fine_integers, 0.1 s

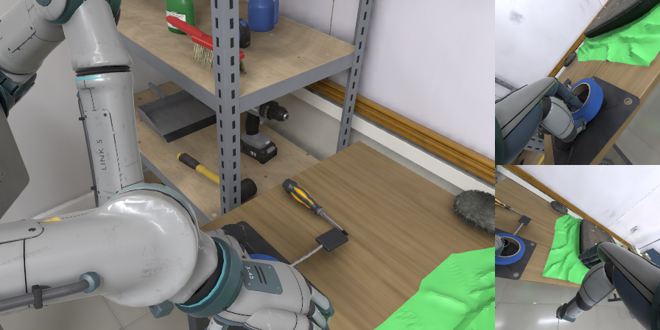R 564 -154 245, 0 1 -100, 92 39 0, 93, tips 15 -10 122, 21 103 119, 4 105 123, -13 105 119, -28 101 98. L 493 35 64, 15 19 -97, -86 -46 -22, 12, tips 14 -31 120, 23 -57 122, 8 -60 122, -8 -28 64, -17 -31 57. Camera 575 -422 684, -10 78 -62, 99 12 0
56382,-15360,24511,-17411,-26144,-91,9310,1485,-976,12203,2125,10340,11906,395,10492,12290,-1255,10537,11946,-2836,10149,9843,49308,3548,6359,-24990,14801,-466,1219,1403,-3137,12000,2338,-5731,12179,800,-5982,12221,-771,-2841,6435,-1717,-3054,5692

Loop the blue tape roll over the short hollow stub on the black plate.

56394,-15354,24548,-17409,-26144,-97,9310,1481,-970,12205,2128,10337,11907,393,10490,12291,-1256,10535,11947,-2837,10149,9843,49295,3569,5874,-24987,14807,-451,0,1788,-5633,10802,2160,-4825,11879,534,-4662,11589,-796,-2863,6372,-1665,-3058,5761
